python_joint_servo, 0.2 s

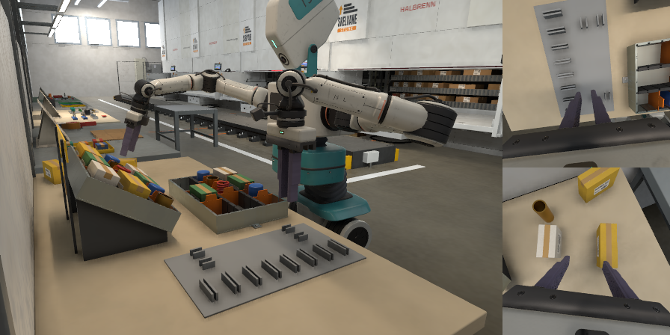R joints 114 46 -121 70 -84 70 -134, 629 -408 967, 30 -13 -94, -41 -91 0, 81. L joints 100 83 -82 123 101 -104 -132, 337 372 987, 0 0 -100, 12 -99 0, 24. Torso joints 330. Base. Camera 747 1058 1259, -40 -88 -25, -91 41 1
right.servo_j([1.992, 0.802, -2.114, 1.229, -1.459, 1.217, -2.334])
right.gripper.move(0.081)
left.servo_j([1.745, 1.452, -1.430, 2.140, 1.762, -1.822, -2.308])
left.gripper.move(0.024)
torso.move(0.330)
base.move(0.000, 0.000, 0.000)

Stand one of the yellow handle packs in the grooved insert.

right.servo_j([1.949, 0.827, -2.097, 1.074, -1.420, 1.154, -2.601])
left.servo_j([1.746, 1.450, -1.429, 2.138, 1.762, -1.824, -2.308])
